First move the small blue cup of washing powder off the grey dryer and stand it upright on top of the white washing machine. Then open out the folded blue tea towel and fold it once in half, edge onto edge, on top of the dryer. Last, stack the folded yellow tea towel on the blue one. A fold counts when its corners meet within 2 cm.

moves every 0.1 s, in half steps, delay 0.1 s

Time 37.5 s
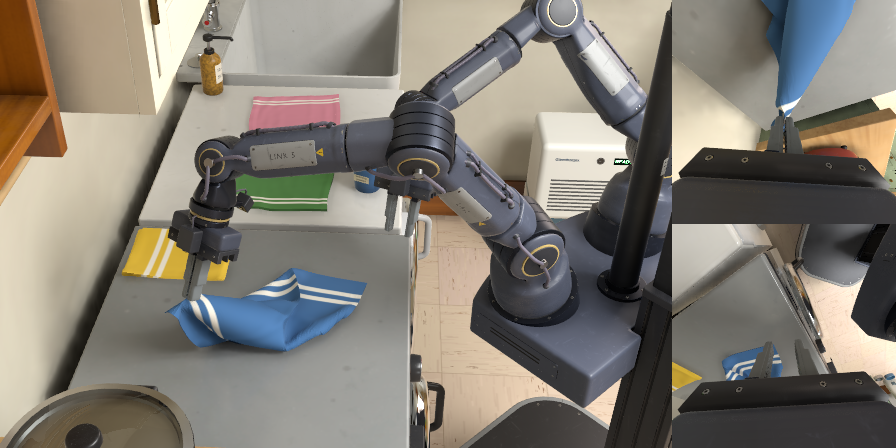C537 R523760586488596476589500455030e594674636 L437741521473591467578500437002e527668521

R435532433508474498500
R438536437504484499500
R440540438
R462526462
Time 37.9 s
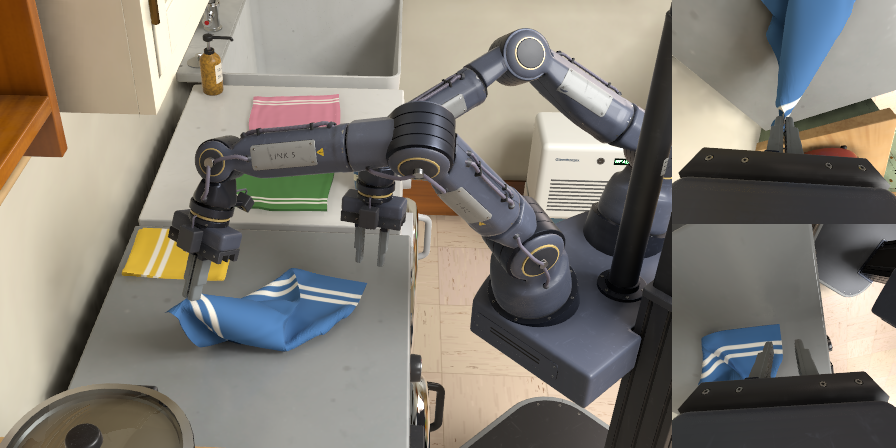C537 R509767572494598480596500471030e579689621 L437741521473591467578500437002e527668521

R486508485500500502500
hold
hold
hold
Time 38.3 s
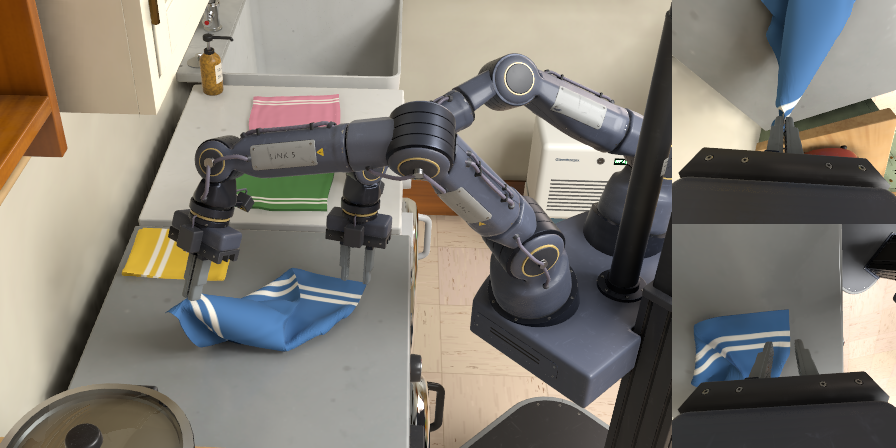C537 R504771567494598480596500471030e575695615 L437741521473591467578500437002e527668521

hold
hold
R502496501
hold
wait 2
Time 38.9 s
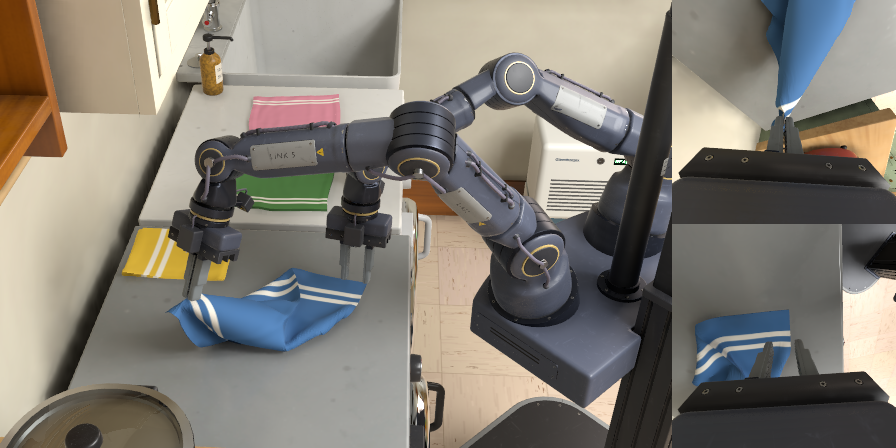C537 R504771567494598480596500471030e575695615 L437741521473591467578500437002e527668521

R504526501500502500500
R502550501500504500500
R502552501
R502532500
R504514501
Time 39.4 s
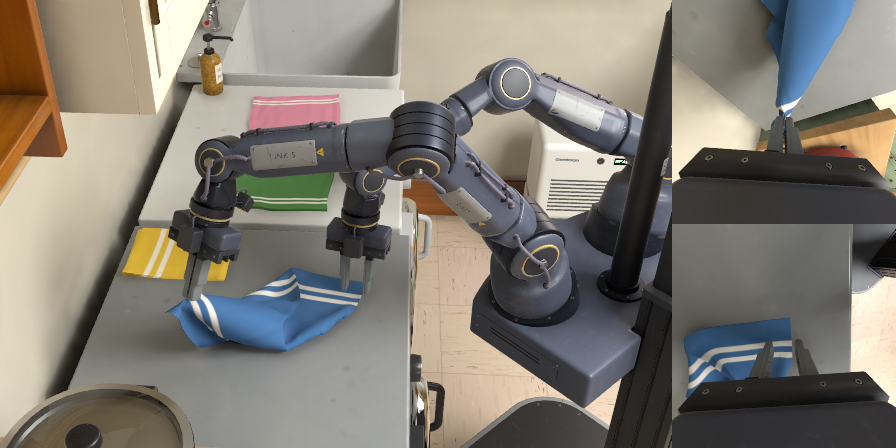C537 R504779567494598480595500469030e574699615 L437741521474591467578500437002e527668521

hold
hold
R502502500500500500497
R502502500500500500496
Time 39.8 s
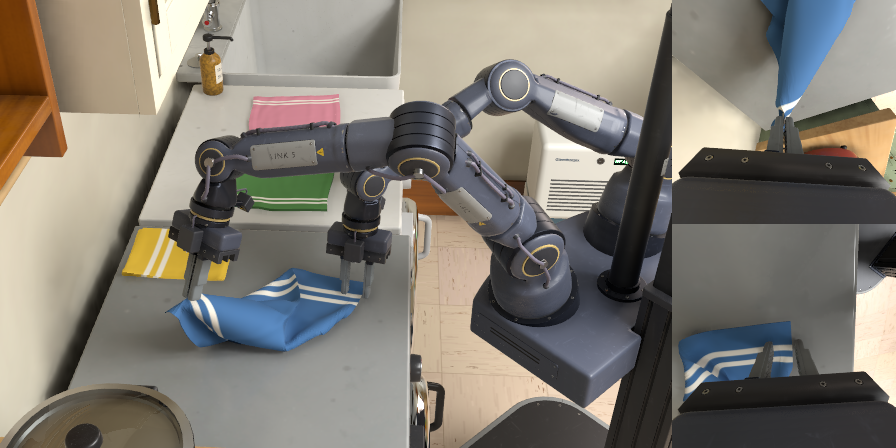C537 R504780567493598480595500469030e574698616 L437741521473591467578500437002e527668521

hold
R504502499500500500497
hold
R504502499500500500497
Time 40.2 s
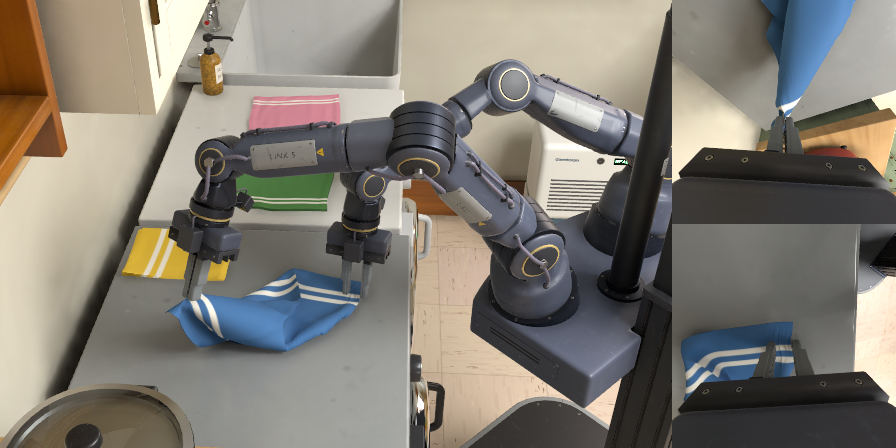C537 R504780567493598480595501469024e574698616 L437741521473591467578500437002e527668521

hold
R504502499500500498497
hold
R504502499500500500497
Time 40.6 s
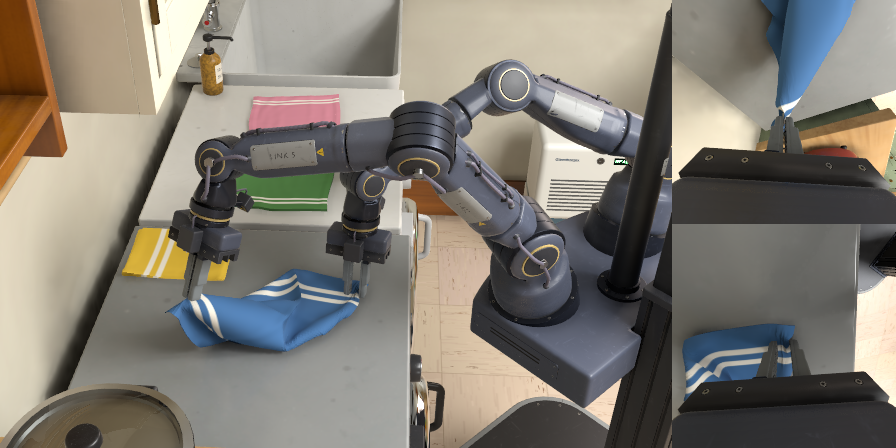C537 R504780567493598480595500469018e573699616 L437741521473591467578500437002e527668521

hold
R506502499500500500497
hold
R504502499500500498497
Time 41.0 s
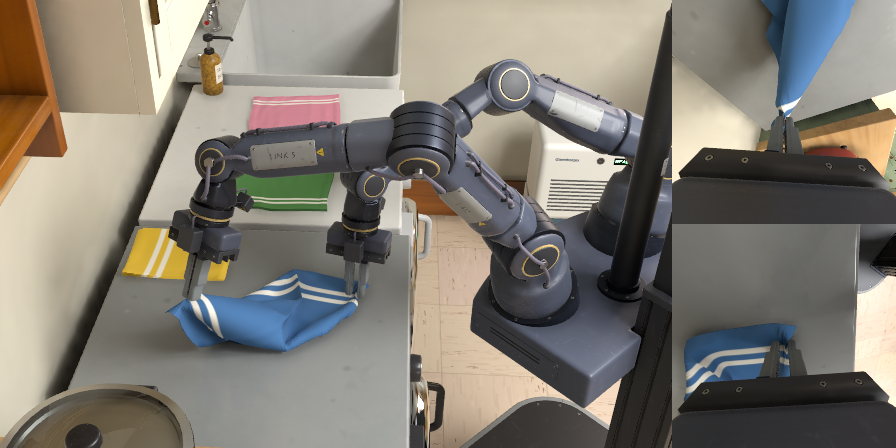C537 R504780567493598480595501469012e574698616 L437741521473591467578500437002e527668521

hold
R504502499500500500497
hold
hold
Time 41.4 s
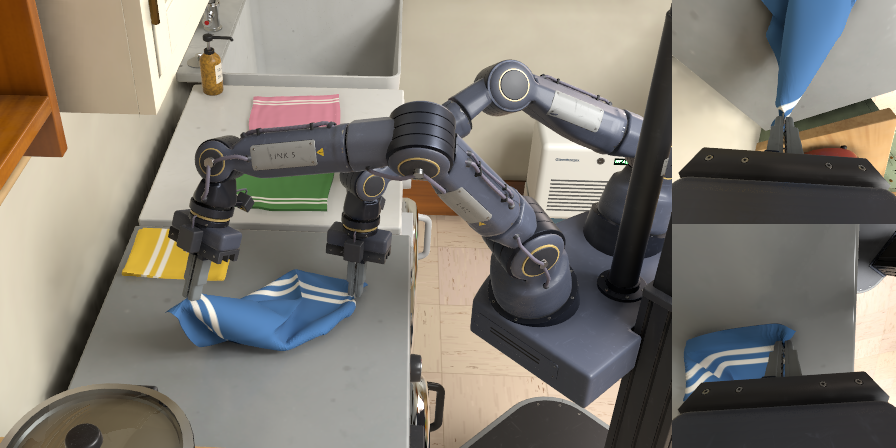C537 R504780567493598480595500469003e574698616 L437741521473591467578500437002e527668521

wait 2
R525464509 L529484493
R545426518 L554470485
R557402524 L574458481500496502500
R559404525498504500500e549430544 L575460480502492500500
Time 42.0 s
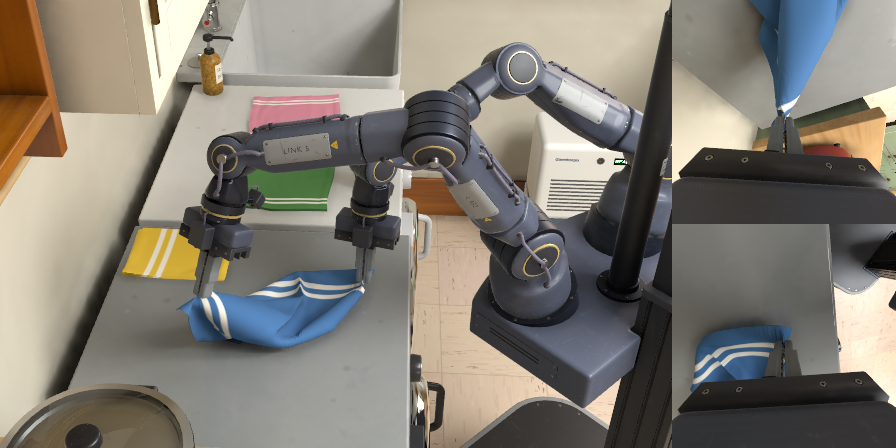C537 R511768570493598480595501469003e580687621 L446736519473590467578500437002e536662523

R557406524496506501500 L572464481503488497500
R557406526494508501500 L570464482503484497500
R561408523492510502500 L574462481503482497500
R561410525492510502500 L575462480503482497500
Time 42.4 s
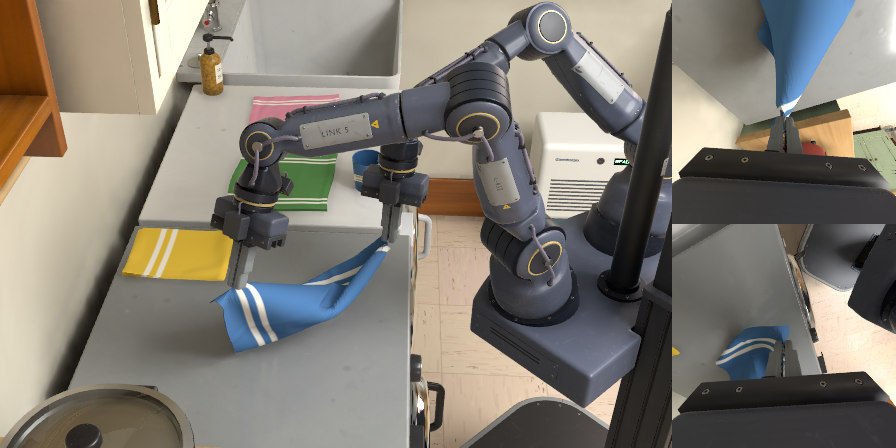C537 R523749576490597477593501463002e593673630 L460729515478592467584501446002e549655528

R559410523494510501500 L574462481503482497500
R559410523494510501500 L572462481503482497500
R559410523495510503500 L573462479505482497500
R557414526495508503500 L572464481505482497500
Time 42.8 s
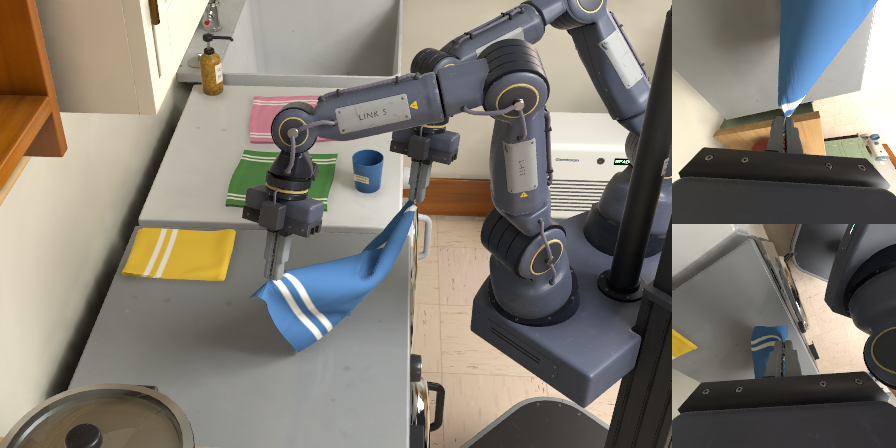C537 R534731581486595473590501456002e609663636 L475721511484593467590501457002e561650535

R544426531492508502500 L560478486503482497500
R522450534494508501500 L536498494503484497500e515496519
R483502533496506501500 L491532506501490498500
R449548528 L453560517
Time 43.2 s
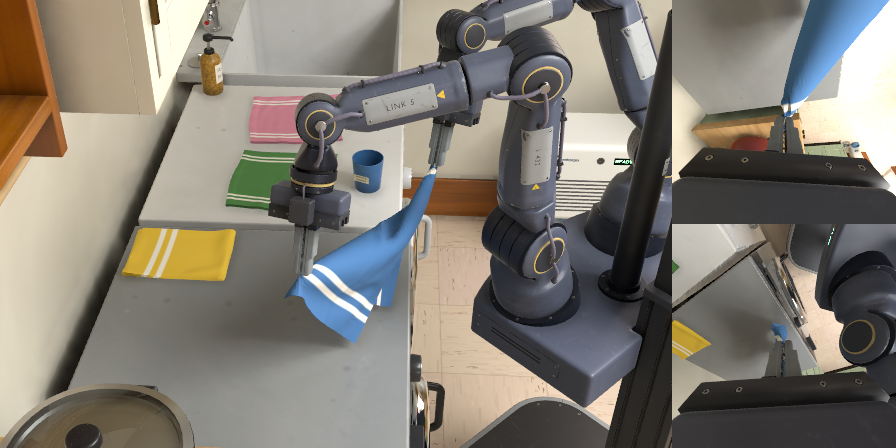C537 R540720586483594471588501452002e618659640 L483719510489594468594500467002e566649539

R430574527500502500500 L432574524
R430576525500504500500 L432576524500504502500
R438570523500504500500 L438572525
R440568524500504502500 L442568524500504502500
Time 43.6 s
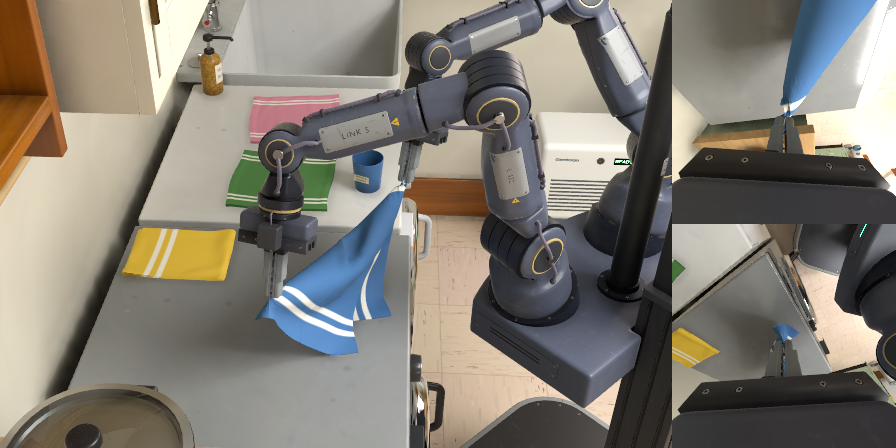C537 R526735592483594470587500450002e608665642 L469735514489594468594499466002e552653529

R440568524500504502500 L440570522500506502500
R436572525500506500500 L438572523
R438568523500506500500 L440570522500504502500
R438568523 L441570522500504500500
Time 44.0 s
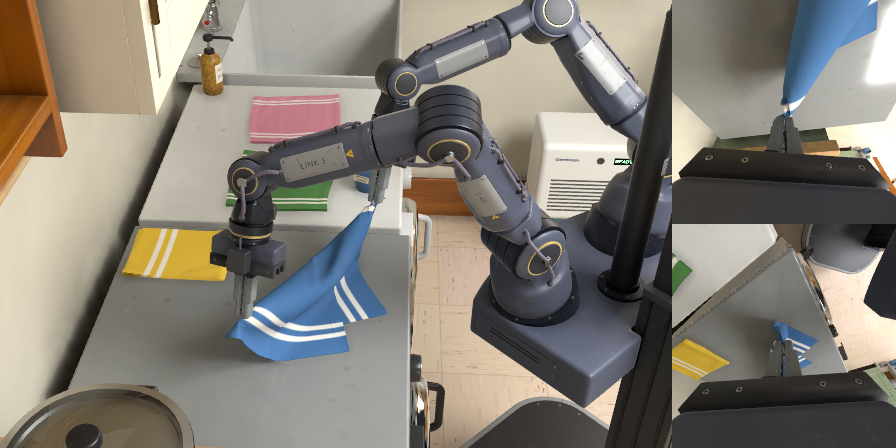C537 R512749597483594471585499448002e596675642 L456750519488594468593500463002e536662522

R438570525500504502500 L440572522500506500500
R440568524500504502500 L441568522e428564492
R444564523500506502500 L445566521499504502500e434564497
R449556520 L450562522
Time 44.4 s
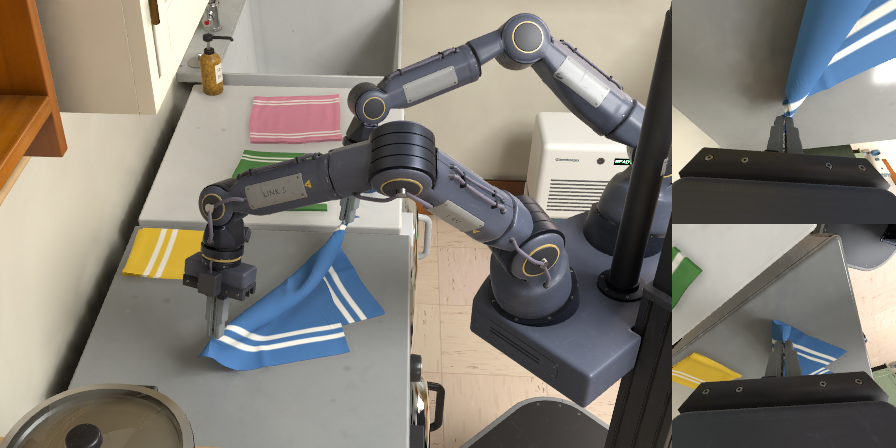C537 R497766602481594471583500445002e582691640 L442767524487594469592499460002e517678519

R455548519 L456554521500502502500
R463542517 L463546517500502502532
R478524511 L480528511
L495510505500500500500
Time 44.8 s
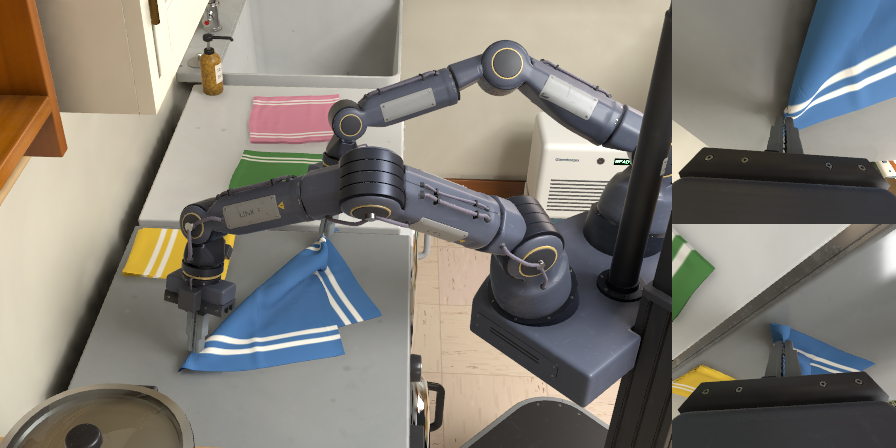C537 R490774605481594472583500444002e577700638 L434776528486594469591500459002e510686521

R502498501
hold
hold
hold
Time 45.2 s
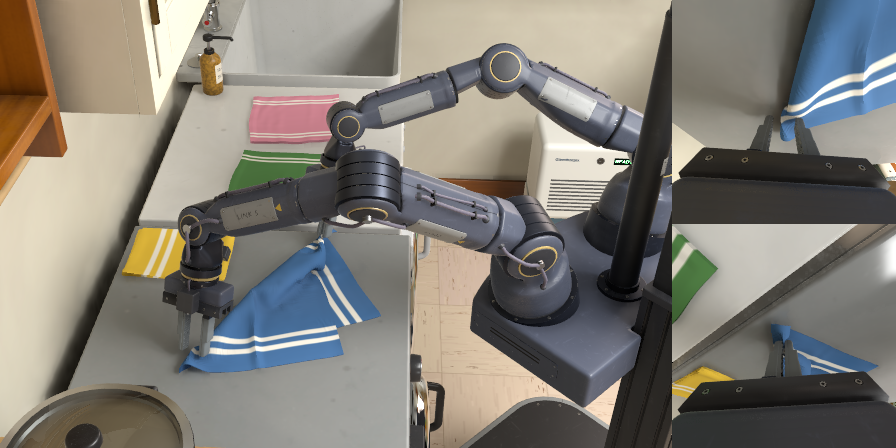C537 R489774606481594472583500444002e576701637 L434777528486594469591500459034e508687522

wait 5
L504496499
hold
L504496499
hold
hold
L513462501500498500500
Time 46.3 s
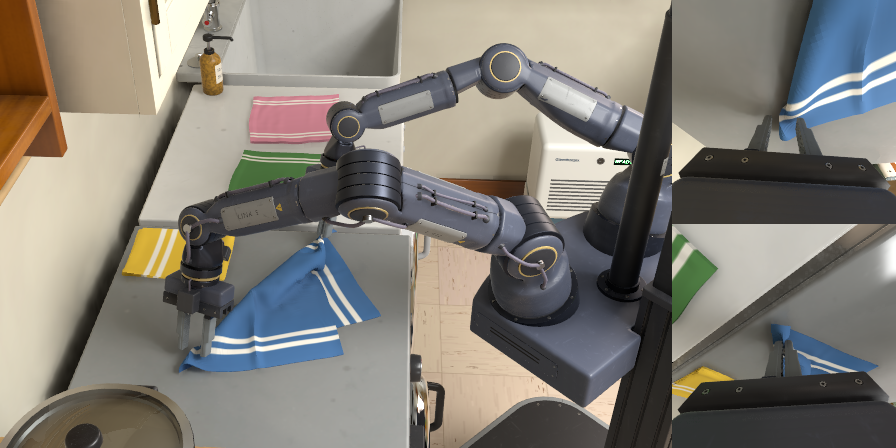C537 R489774606481594472583500444002e576701637 L434777528486594469591500459034e509687521

L525432502502494500500
L551434508504484501500
L578470510506474501497e541456492
L591490513508468498500e543460492
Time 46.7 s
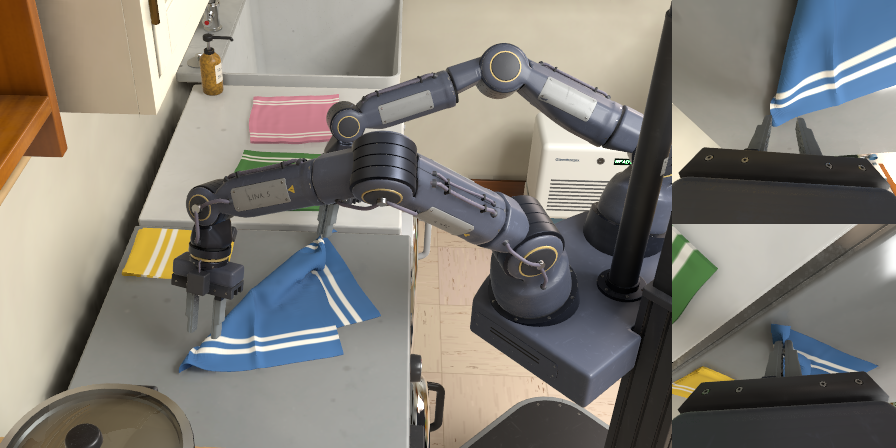C537 R489774606481594472583500444002e576701637 L443767529489595470595501469034e516678521

L600494515510466498500e546458495
L601496517510466498500
L601496517508466498500
L601496517508464498500
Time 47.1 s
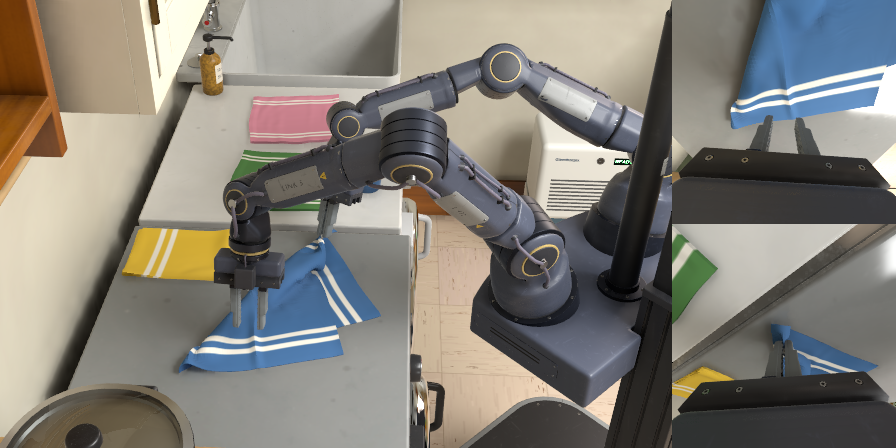C537 R489774606481594472583500444002e576701637 L463766533497596474600501493031e527668521

L598498516508466498500
L595502512508470498500
L593508513508476498500
L590518516504488499500
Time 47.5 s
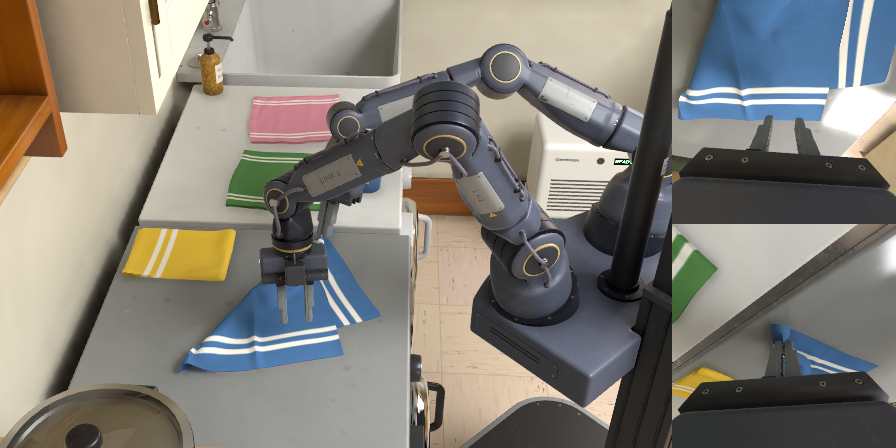C537 R489774606481594472583500444002e576701637 L483767536502598479599501514031e538660524

L588526514
L558518509
L523506503
hold
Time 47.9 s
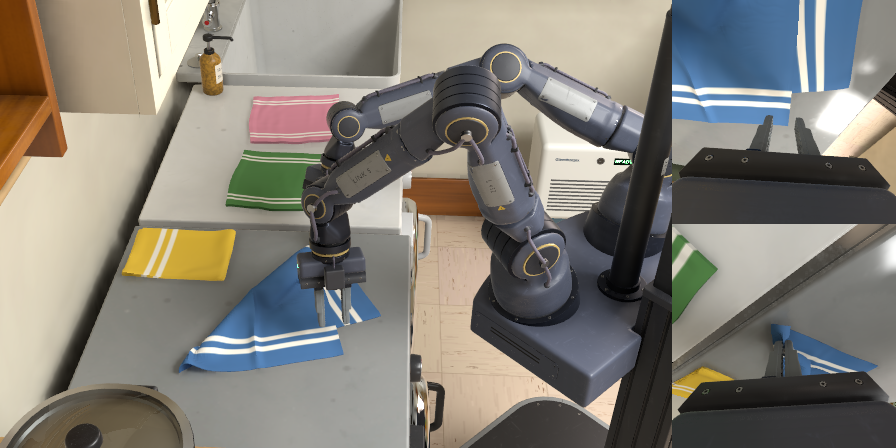C537 R489774606481594472583500444002e576702637 L494771538503598479599501516031e543657526

L502498500
L502502500
L500524500500496500500
L496546499500494500500e452528480
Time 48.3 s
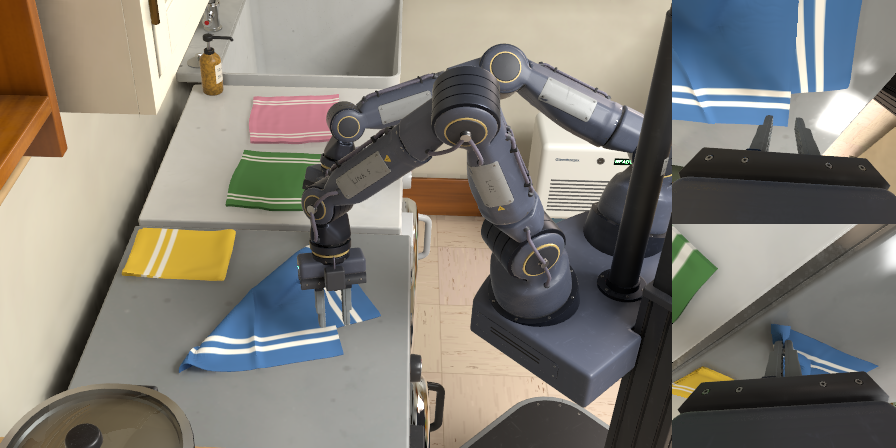C537 R489774606481594472583500444002e576701637 L494772538503598479599500517031e541658525

L496548501
L500532500
L504514501
hold
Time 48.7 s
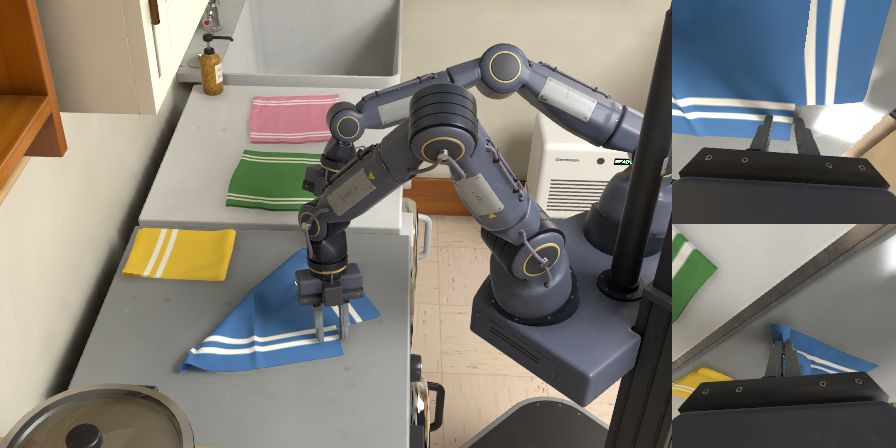C537 R489774606481594472583500444002e576701637 L494780538504598479598500518031e534662523

L502500500500500500497
hold
L502500500500500500496
L502500500500500500497
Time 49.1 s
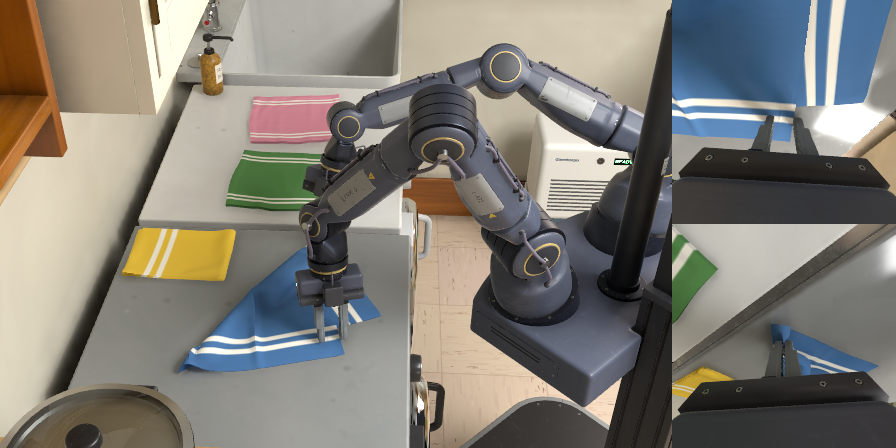C537 R489774606481594472583500444002e576701637 L493780538504598479598500518027e534663523

hold
L504500499500500500497
hold
L504500499500500500497
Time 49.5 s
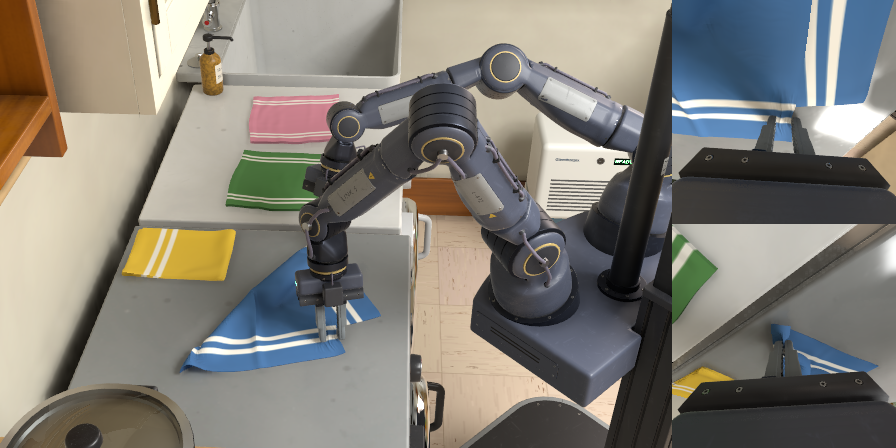C537 R489774606481594472583500444002e576701637 L493780538503598479598501519023e534662523

hold
L504500499500500500497
hold
L504500499500500500497
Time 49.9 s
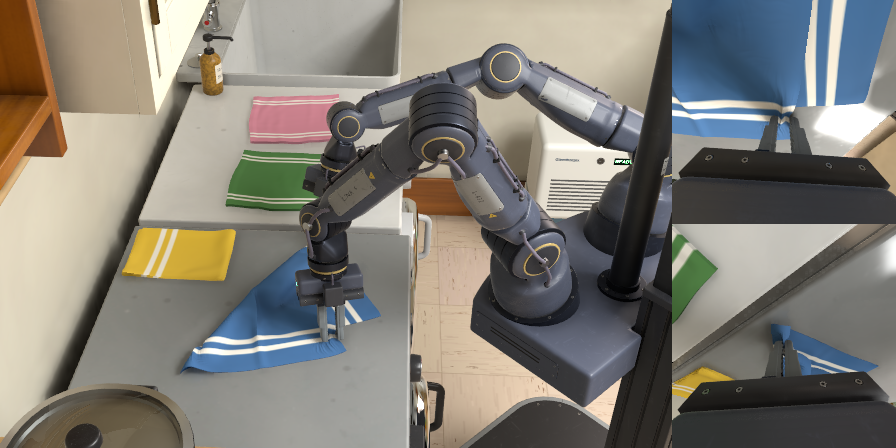C537 R489774606481594472583500444002e576701637 L493780538503598479598501519017e534662523

hold
L504500499501500498497
hold
L504500499500500500497
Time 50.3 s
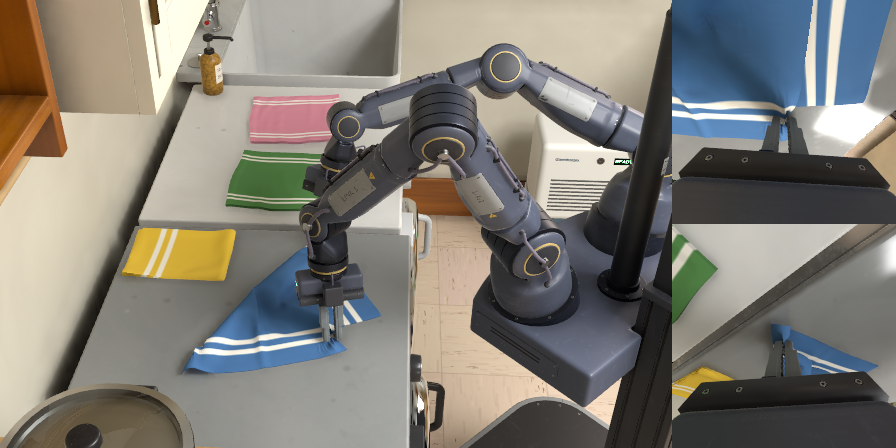C537 R489774606481594472583500444002e576701637 L493780538504598480598500519011e534662523

hold
L504500499500500500497
hold
hold
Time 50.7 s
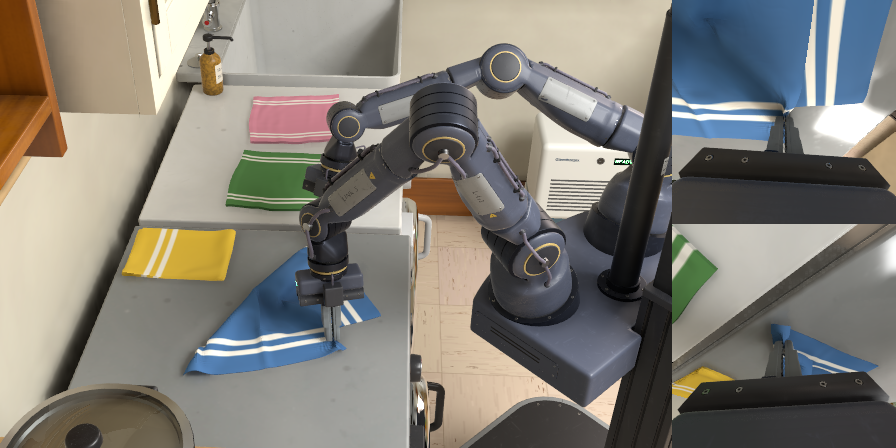C537 R489774606481594472583500444002e576701637 L493780538503598480598500518003e534662523

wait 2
R516466488 L505456485500500500508
R529434475 L506412472
R543410465 L510384463500502500500
R547412462500498500500 L511388458498508500500
